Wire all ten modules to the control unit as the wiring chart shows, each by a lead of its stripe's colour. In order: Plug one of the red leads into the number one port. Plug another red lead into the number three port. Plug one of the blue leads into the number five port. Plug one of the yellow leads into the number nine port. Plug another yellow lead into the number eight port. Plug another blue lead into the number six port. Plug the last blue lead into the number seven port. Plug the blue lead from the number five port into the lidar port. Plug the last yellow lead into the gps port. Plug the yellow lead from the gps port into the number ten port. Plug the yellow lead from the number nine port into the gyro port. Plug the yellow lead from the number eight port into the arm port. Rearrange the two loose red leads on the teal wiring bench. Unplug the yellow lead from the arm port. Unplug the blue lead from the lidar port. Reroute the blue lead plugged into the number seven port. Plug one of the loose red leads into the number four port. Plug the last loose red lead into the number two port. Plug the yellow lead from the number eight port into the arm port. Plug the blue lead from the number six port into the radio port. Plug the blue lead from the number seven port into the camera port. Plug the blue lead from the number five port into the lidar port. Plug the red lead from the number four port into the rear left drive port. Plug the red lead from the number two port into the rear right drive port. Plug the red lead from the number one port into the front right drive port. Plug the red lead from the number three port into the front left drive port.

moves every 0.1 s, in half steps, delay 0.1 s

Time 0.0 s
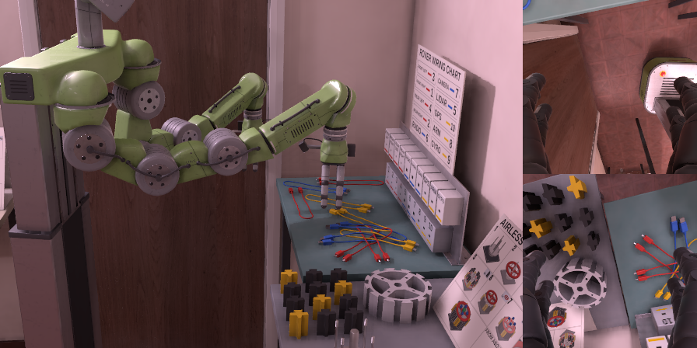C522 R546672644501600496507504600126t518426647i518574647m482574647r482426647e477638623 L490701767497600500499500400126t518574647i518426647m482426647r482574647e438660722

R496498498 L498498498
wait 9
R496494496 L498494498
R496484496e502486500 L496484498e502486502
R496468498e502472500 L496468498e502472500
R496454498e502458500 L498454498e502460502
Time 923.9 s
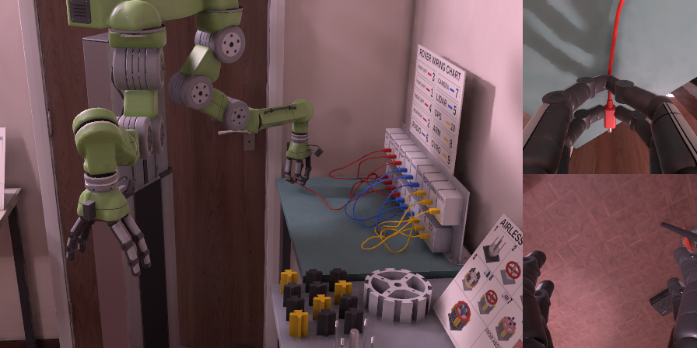C522 R425658530496600500594504466126t518426647i518574647m482574647r482426647e425623603 L529728789497600502449500414000t518500646i518494647m482489646r482512645e475648742

L508494516500526500500
L510492518500530500500
L510492520500534500500
L510492520500536500500
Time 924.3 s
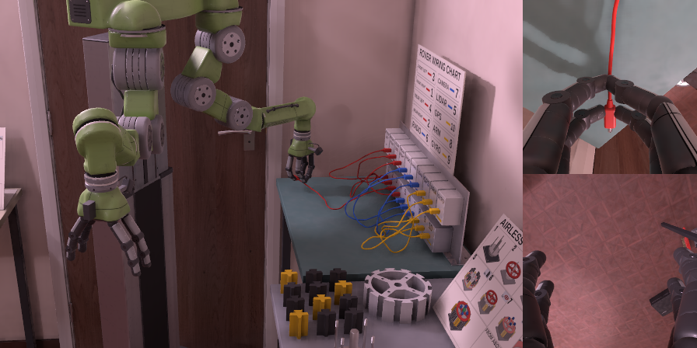C522 R425658530496600500594504466126t518426647i518574647m482574647r482426647e425623603 L531726793498600503431500428000t518500646i518494647m482489646r482512645e478649745

L512490520500538500500
L514488520500538498500
L514490520498538498500
L516490518500538500500
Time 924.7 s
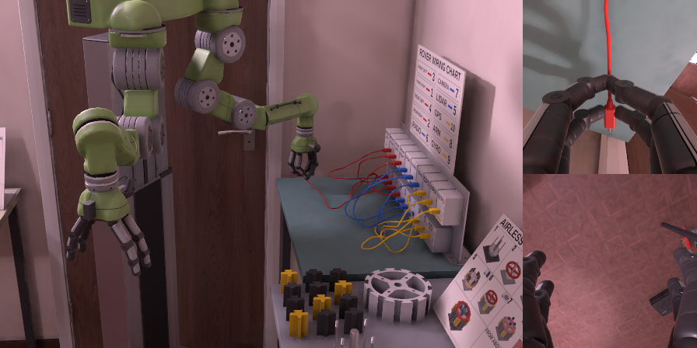C522 R425658530496600500594504466126t518426647i518574647m482574647r482426647e425623603 L534724798499600502413501450000t518500646i518494647m482489646r482512645e481649748

L520488518500538500500
L522488514500538500500m500540472
L524486514500538500500
L526486514500538500500
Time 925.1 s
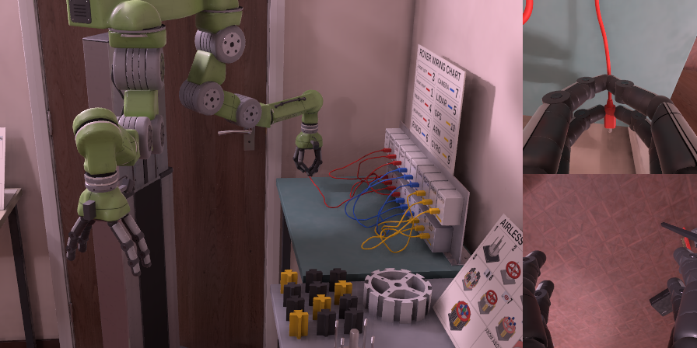C522 R425658530496600500594504466126t518426647i518574647m482574647r482426647e425623603 L538722802500600503404500473000t518500646i518494647m482489646r482512645e484649750

L526486512500538500500
L526484512500536500500
L524484512500536500500
L524484514500538500500
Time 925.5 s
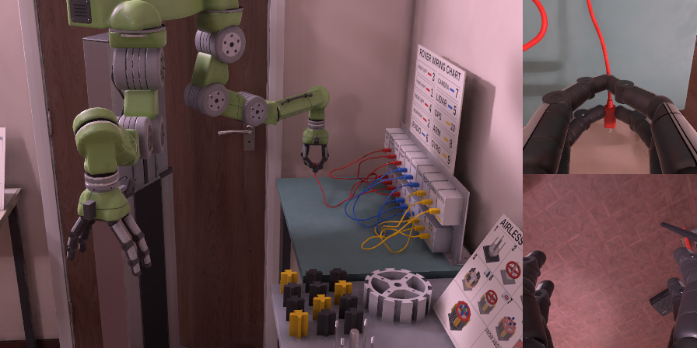C522 R425658530496600500594504466126t518426647i518574647m482574647r482426647e425623603 L546719806500600503400500504000t518500646i518494647m482489646r482512645e490648755

L526486514500538500500
L528486513500538498500
L528484511500538498500
L528482509500538500500
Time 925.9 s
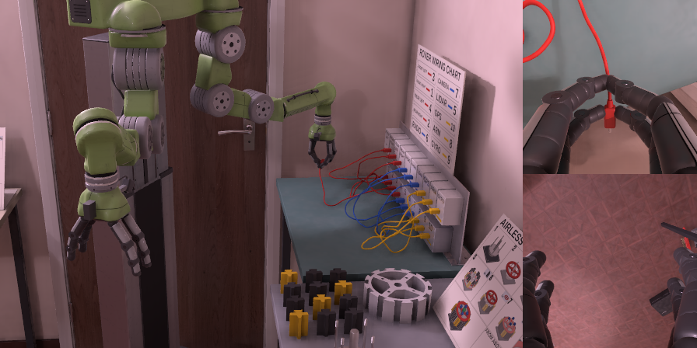C522 R425658530496600500594504466126t518426647i518574647m482574647r482426647e425623603 L552716809501600503404500528000t518500646i518494647m482489646r482512645e494647757

L530480509498536500500
L534478509498536500500
L536476507498538500500
L536476505500538500500
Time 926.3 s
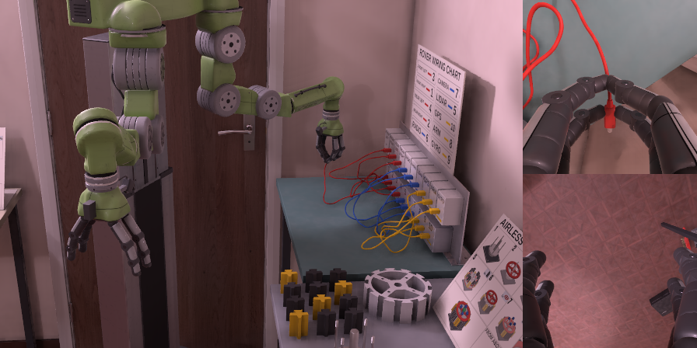C522 R425658530496600500594504466126t518426647i518574647m482574647r482426647e425623603 L560712811501600501416500554000t518500646i518494647m482489646r482512645e500644761

L536476505500538500500
L538476505498538502500
L538474505498536502500
L538474505498536500500
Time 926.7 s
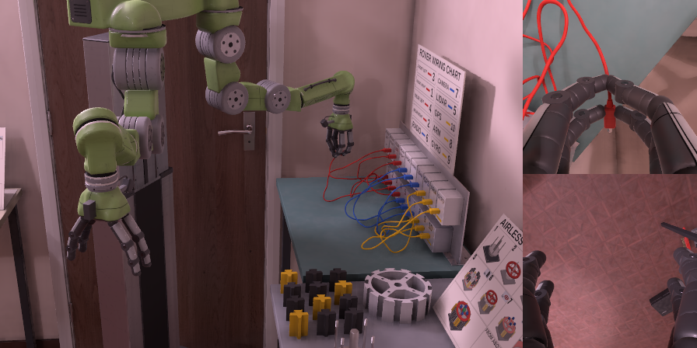C522 R425658530496600500594504466126t518426647i518574647m482574647r482426647e425623603 L570706813500600500436500577000t518500646i518494647m482489646r482512645e509639765

L536476503500538500500
L538476505500538500500
L540476505500536502500
L546476505500536502500
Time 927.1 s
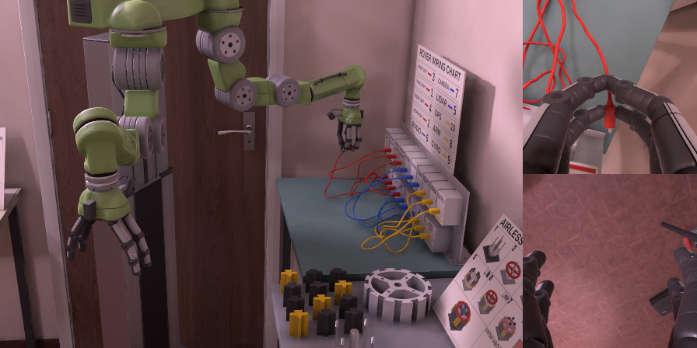C522 R425658530496600500594504466126t518426647i518574647m482574647r482426647e425623603 L580702814499600499460500592000t518500646i518494647m482489646r482512645e517634769

L548480503500534500500
L546488503500524500500
L538494501500516500500
L528496501500510500500
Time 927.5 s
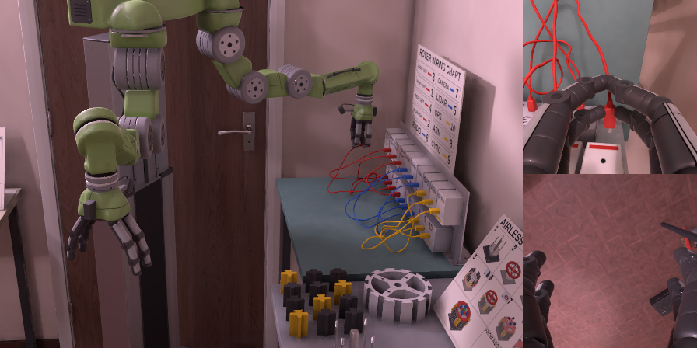C522 R425658530496600500594504466126t518426647i518574647m482574647r482426647e425623603 L591699814497600499478500598000t518500646i518494647m482489646r482512645e527628771

L518496500500506500500
L514496502500504500500
L512498502500504500500
L510498500
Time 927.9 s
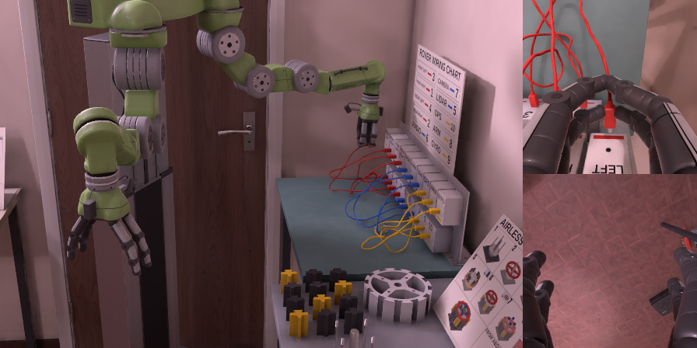C522 R425658530496600500594504466126t518426647i518574647m482574647r482426647e425623603 L595699815496600499482500598000t518500646i518494647m482489646r482512645e531625773

L506498500500502498500
L504498500
L500498500500502500500
hold
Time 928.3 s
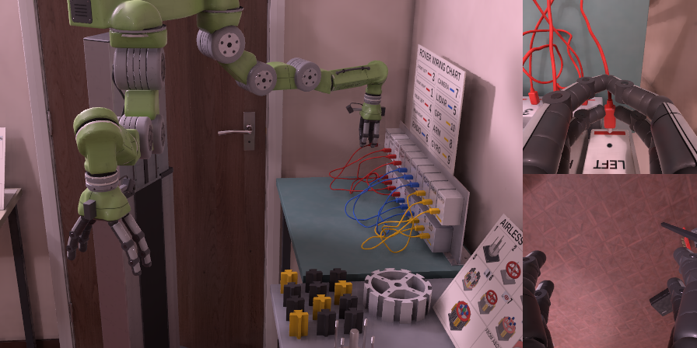C522 R425658530496600500594504466126t518426647i518574647m482574647r482426647e425623603 L596699814497600499483501599000t518500646i518494647m482489646r482512645e532624773

hold
L498498500
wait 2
L500498500
L502498500
L504498500
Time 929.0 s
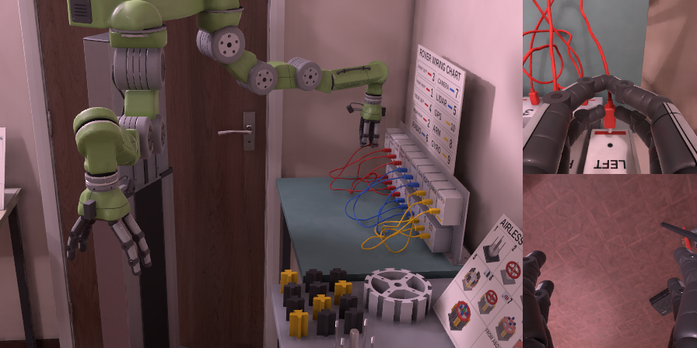C522 R425658530496600500594504466126t518426647i518574647m482574647r482426647e425623603 L597699814496600499484501599000t518500646i518494647m482489646r482512645e532624773

L508500502
L510500502
L510498502
L508498502
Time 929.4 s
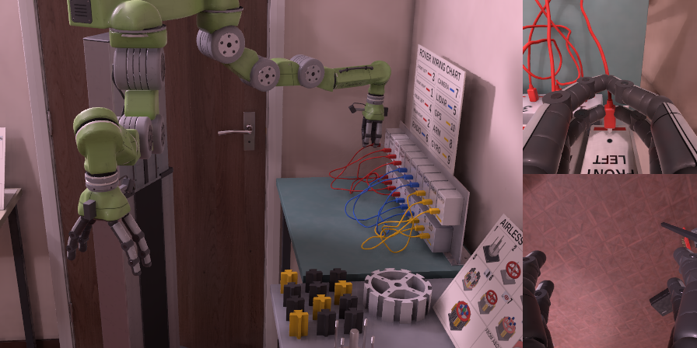C522 R425658530496600500594504466126t518426647i518574647m482574647r482426647e425623603 L599699815496600499484501599000t518500646i518494647m482489646r482512645e535621774

L506496502
L504496500
L502498500
hold
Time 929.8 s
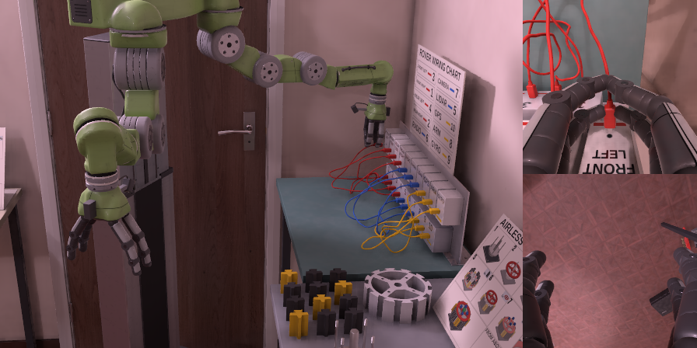C522 R425658530496600500594504466126t518426647i518574647m482574647r482426647e425623603 L601699815496600499484501599000t518500646i518494647m482489646r482512645e536619775

hold
hold
hold
L496498498
L496496498
